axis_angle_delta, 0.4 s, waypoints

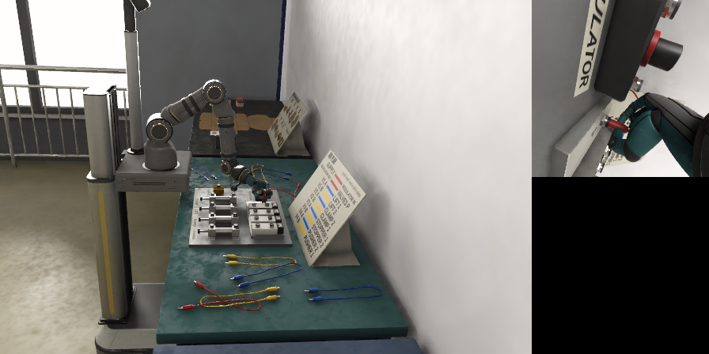R 484 -140 51, 21 -86 -46, 98 21 6, 0, tips 13 29 90, 16 46 92, 5 38 53. Base. Camera 285 -1752 832, 11 92 -39, 99 -10 6

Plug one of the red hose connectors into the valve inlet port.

position: 0.0 0.0 0.4; rotation: -0.56 0.41 0.72 0.4; thumb: 0.5 1.9 -1.2; index: 0.4 -1.9 -1.4; middle: 0.0 0.0 0.0
base: 0.0 0.0 0.0
